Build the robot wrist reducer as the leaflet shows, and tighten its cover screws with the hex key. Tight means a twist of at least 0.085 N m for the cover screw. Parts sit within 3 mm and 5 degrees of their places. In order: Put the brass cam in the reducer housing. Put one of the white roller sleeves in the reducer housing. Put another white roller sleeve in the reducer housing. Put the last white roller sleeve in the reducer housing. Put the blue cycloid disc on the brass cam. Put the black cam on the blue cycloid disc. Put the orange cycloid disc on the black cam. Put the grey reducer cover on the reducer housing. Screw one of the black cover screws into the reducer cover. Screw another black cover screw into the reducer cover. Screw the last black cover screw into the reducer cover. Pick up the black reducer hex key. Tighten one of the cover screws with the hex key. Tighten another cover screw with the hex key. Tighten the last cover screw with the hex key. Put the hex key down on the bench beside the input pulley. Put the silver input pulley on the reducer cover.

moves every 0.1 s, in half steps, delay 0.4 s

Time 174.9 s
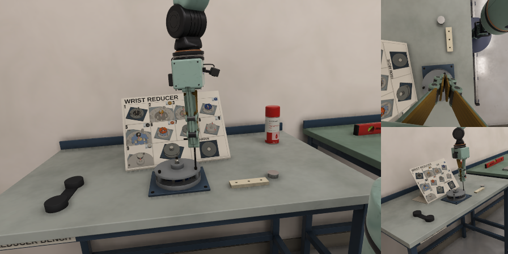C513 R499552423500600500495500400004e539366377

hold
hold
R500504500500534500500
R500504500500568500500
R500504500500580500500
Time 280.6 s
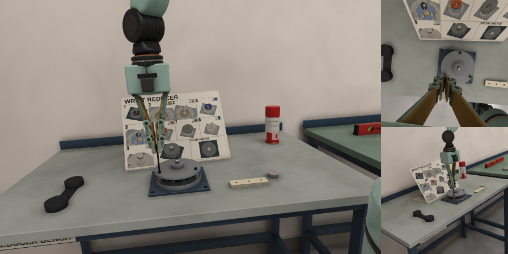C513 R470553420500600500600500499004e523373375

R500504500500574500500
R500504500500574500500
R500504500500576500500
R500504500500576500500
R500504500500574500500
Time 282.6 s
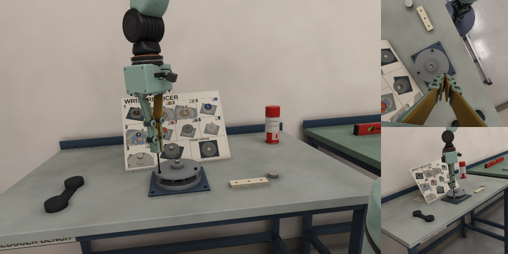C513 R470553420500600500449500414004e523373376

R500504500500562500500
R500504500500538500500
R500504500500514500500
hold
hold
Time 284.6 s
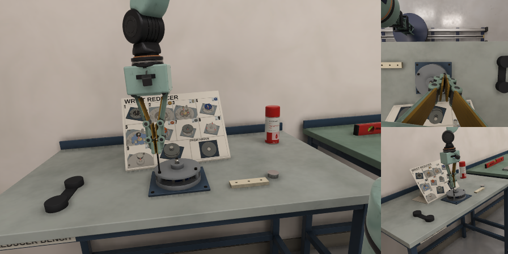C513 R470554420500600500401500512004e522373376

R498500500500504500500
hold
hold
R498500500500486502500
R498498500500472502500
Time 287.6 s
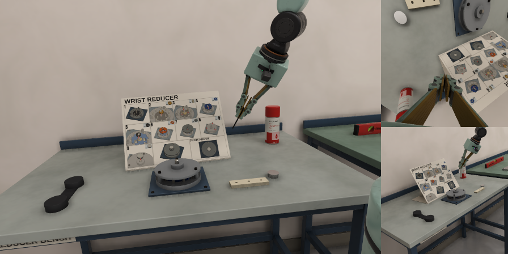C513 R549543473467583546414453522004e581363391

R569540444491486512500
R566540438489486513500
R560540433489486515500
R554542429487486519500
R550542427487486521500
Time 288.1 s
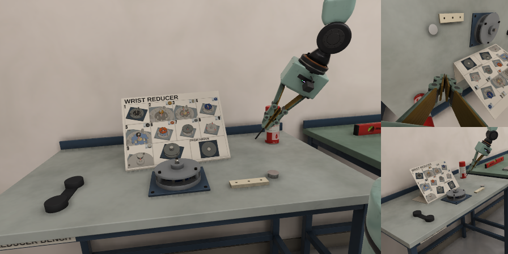C513 R571553462456582538416448514004e602368401

R545540424486484525500
R540540426486482527500
R534540430488480529500
R526538435488480527500
R517536449491484521500
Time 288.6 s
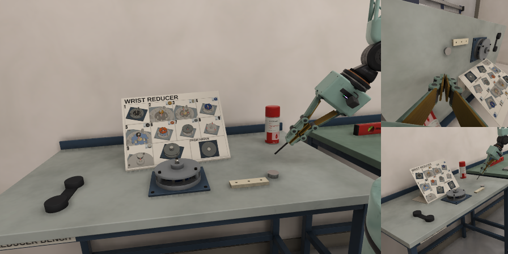C513 R587563443439575526424435509004e631381412

R510534465491488516500
R505526484494494508500
R500520496496498502500
R498510500
hold
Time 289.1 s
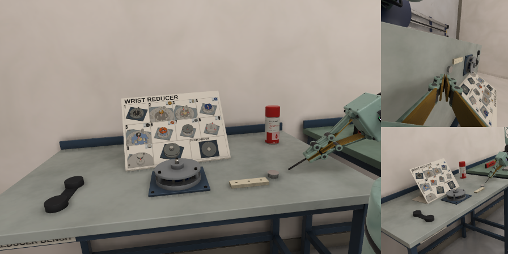C513 R594573427420559510441419505004e663403421

hold
R500500500500500500518
hold
hold
hold
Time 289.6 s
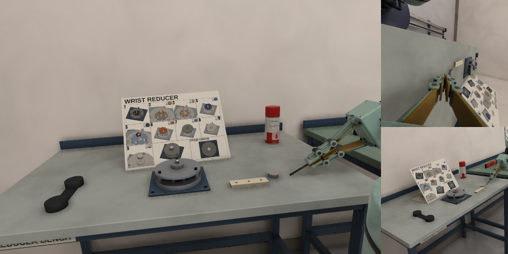C513 R595576426419557508443418506004e667410424

R502502500500500498500
R506506498498500494500
R510512499499500486500
R514514499497498476500
R514514499496498468500
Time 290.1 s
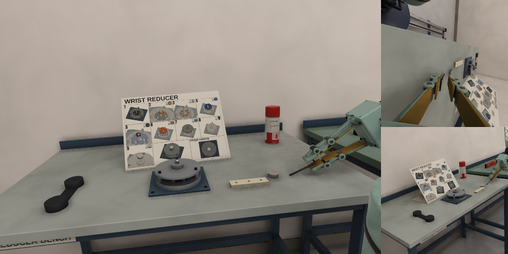C513 R595576426419557507443418506024e667410424

R514512499496500464500
R512510499496500462500
R510508499496500462500
R510506499496500466500
R514502499496500474500
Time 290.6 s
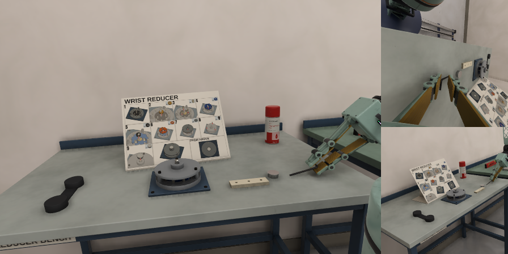C513 R598580425430571506429430507024e660403422

R518498499497500482500
R520496497
R522488497
R520470497
R512460497
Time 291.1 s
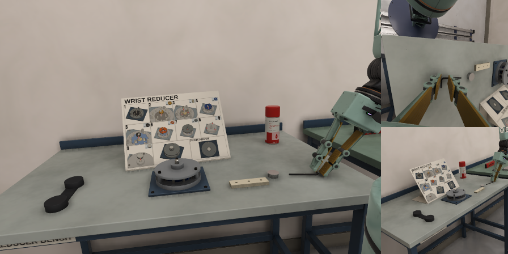C513 R601581425452588504413452509024e641390419

R508474498
hold
R500502502
hold
R500496500
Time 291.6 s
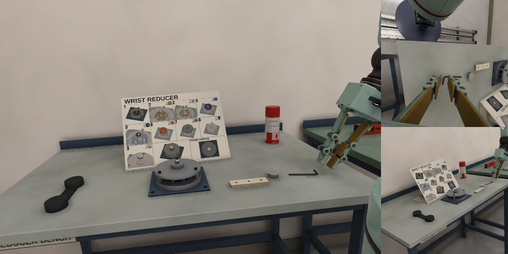C513 R606574424454589504412454509024e640383411

R500488500500500498500
R500480504504498496500
R497476512509494490500
R495478524513488485536
R486480541517478475500
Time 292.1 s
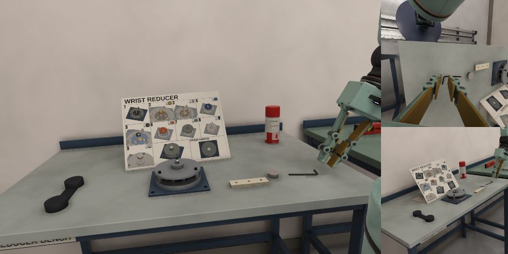C513 R606574424454589504412454509024e639382410

R485486557520470467500
R478488563520462465500
R476490563518458465500
R470492564516454465500
R466492564516450465500
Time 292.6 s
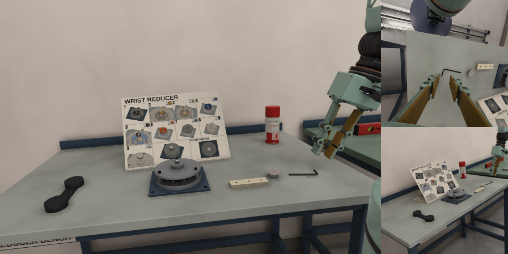C513 R605568431467594509406468493043e627374403

R462494562514446465500
R458494560514444463500
R459492554510450467500
R459492542508458470500
R462492534506462474500
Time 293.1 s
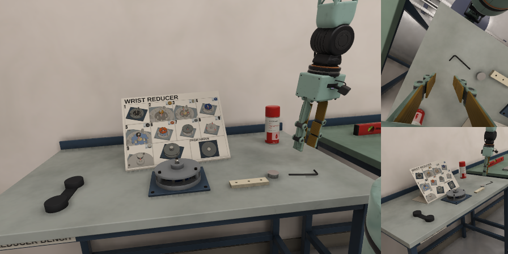C513 R597567447493599515413501450060e603370404

R452496525504462472500
R447502517502460468500
R441504509500460466500
R444506493498466464500
R445508477496470464500
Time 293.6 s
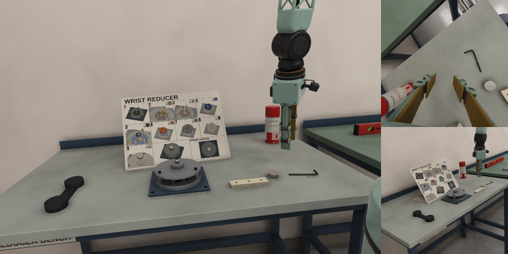C513 R586567458513597523447526420060e582372406

R448510467492474463500
R455510455488476463500
R459510448486476461500
R464510438484476459500
R466510434481476457500
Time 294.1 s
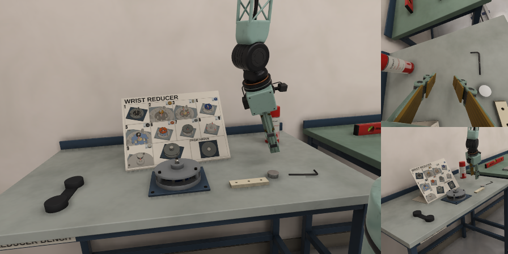C513 R571569457535590528486534407060e556377407

R472510430479480457500
R476510430479482457500
R480508439482486465500
R483508449487490475500
R490506461491492483500
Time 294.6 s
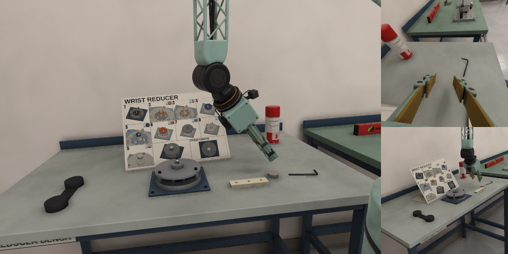C513 R561571441559576528520520404060e525388404

R494506472492496492500
R497502484494498496500
hold
hold
hold
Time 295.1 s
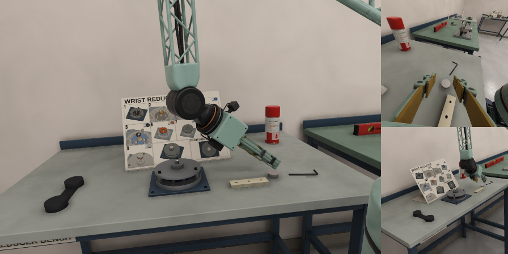C513 R556572427573562529535502406060e500402398

hold
hold
hold
R510508503500500500489
R520518507
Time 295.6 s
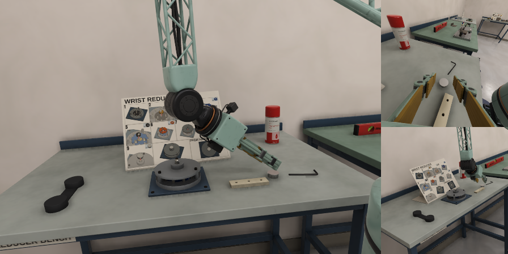C513 R556572425574562528535500406060e499403397

R524532507
R518540505
R510538503
R504526502
R500512500
R498504500500500502500
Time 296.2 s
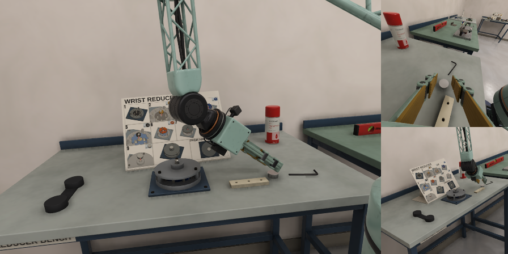C513 R559576427574562527535500406049e498406402

hold
R500500500500500502460
R500500500500500500460
R500500500500500500460
R500500500
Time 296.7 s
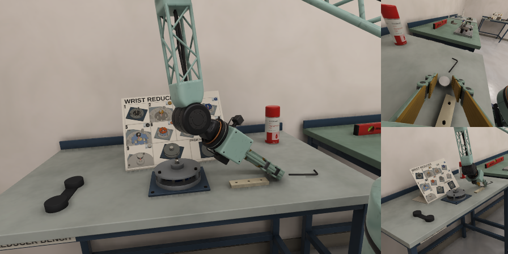C513 R560582427574561528535500406049e496412406

R502500500500500500460
R500500500
hold
hold
hold
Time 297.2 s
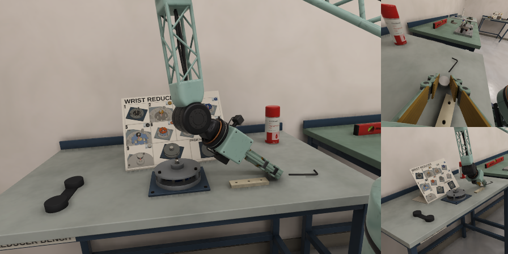C513 R560582427574562528535500406036e496412406

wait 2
R500488500
R496474500500496500500
R480456501500486500500
R460444502500474500500
R432440500502466498500
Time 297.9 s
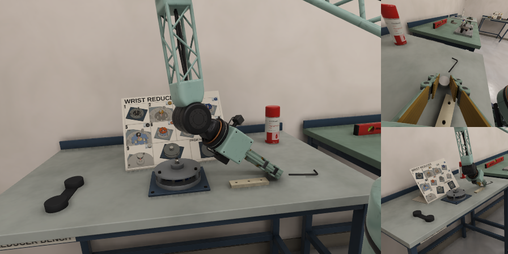C513 R560582427574562528535500406035e496412406

R412446501502462498500
R400454500500462498500
R396462502500464498500
R392468504502464500500
R390472502502464500500
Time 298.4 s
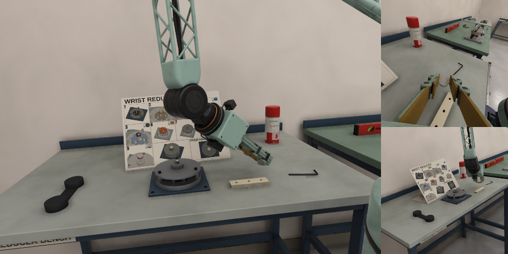C513 R549569427566562542554500416035e497400392

R390476502502462500500
R388482501500462502500
R388486503500462502500
R390490502500460502500
R396496502502460504500
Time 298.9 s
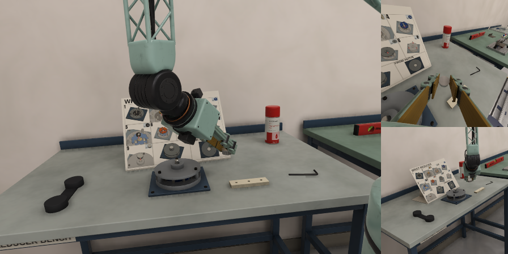C513 R520559427549561562578499438035e493391370

R408502501502462504500
R432512500500466502500
R456520501500474502500
R478522503500484504500
R494520502500492502500
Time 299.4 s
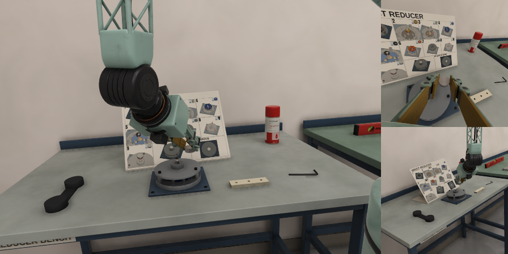C513 R491556427526561575595499468035e490388357

R502512500
hold
hold
R500500500498500500500
hold
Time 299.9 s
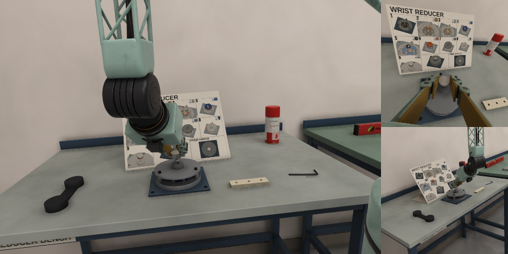C513 R483561427513561578599500483035e486392356

hold
hold
hold
R498504500
R498506500
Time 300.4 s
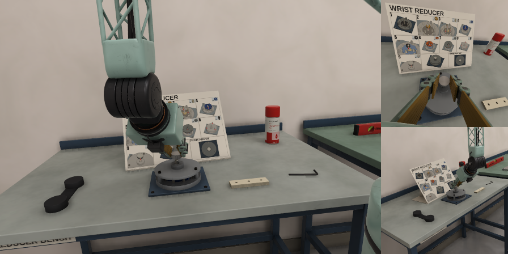C513 R483561427513562578599500484035e486392357

R498508500
R500506500
R500506500
R500508500
R500510500
R500510500
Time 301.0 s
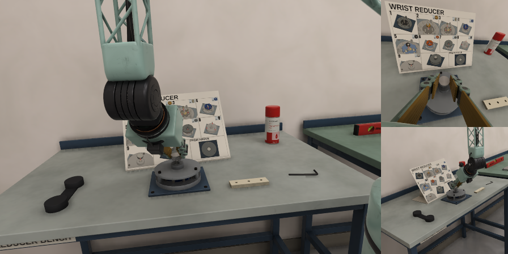C513 R483563427513562578599500483035e485393357

R500510502
R500510502
R500510502
R498510502
R498514502
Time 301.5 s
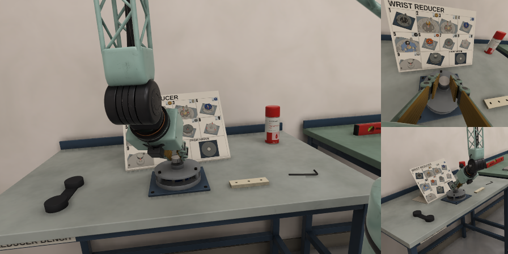C513 R483565427513562578599500484035e483395357

R498514502
hold
hold
R498508502
R498504502
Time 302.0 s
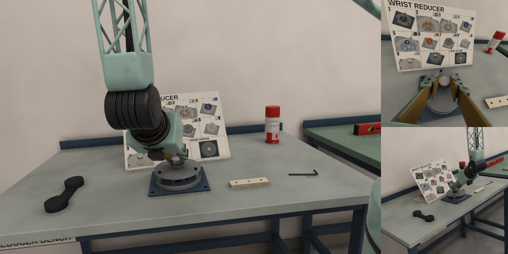C513 R483566427513561578599500483035e481397357

R500500502
R498496502
hold
R498496502
hold
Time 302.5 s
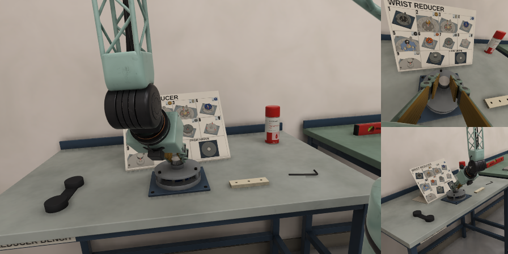C513 R483566427513561578599500483035e481396358

hold
R498498502
R498500502502500500515
hold
hold
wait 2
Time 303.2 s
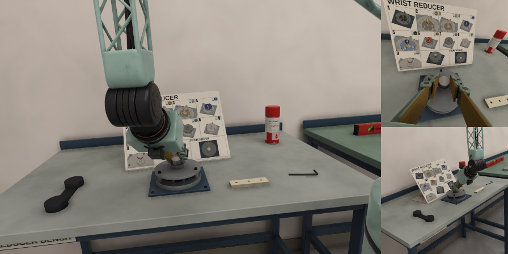C513 R483566427513562577599500483035e482396358

hold
R500498500
R500490500
R500476500
R500456496
R500438492
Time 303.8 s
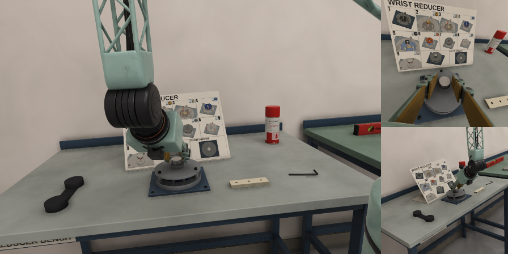C513 R483566427513562578599500483050e482396358

R497420482
R494410472
R494414466
R494426468
R494442472
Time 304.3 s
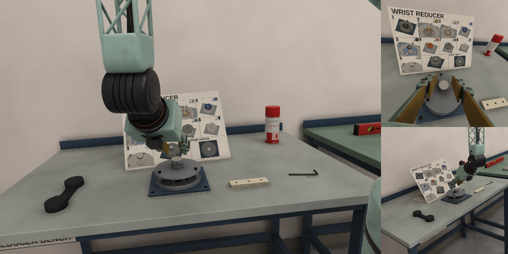C513 R483557426513562578599500484050e489388354

R495456476
R497472484
R496484492
R500492498
R500498500
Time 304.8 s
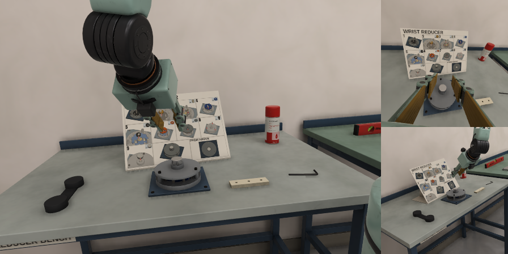C513 R481535418512562577599500484050e507371342

hold
hold
hold
hold
hold
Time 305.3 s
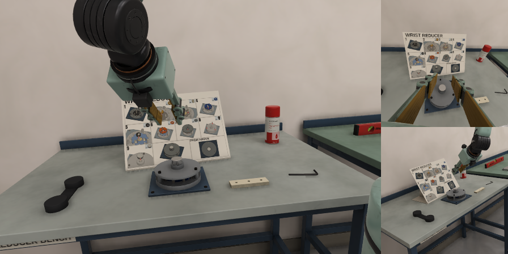C513 R481531415513562578599500484050e511368339

hold
hold
hold
hold
hold
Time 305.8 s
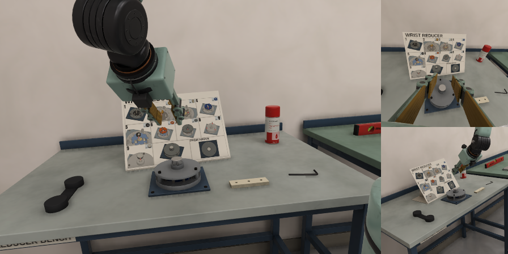C513 R481531415513562578599500483050e511369339

hold
hold
hold
hold
hold
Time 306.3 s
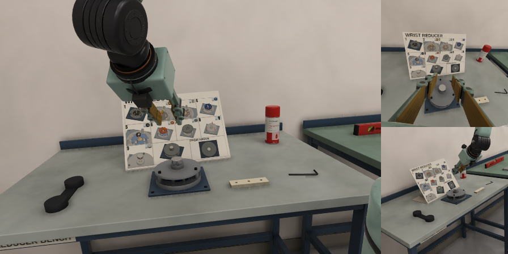C513 R481531415513562578599500483050e511369339

done
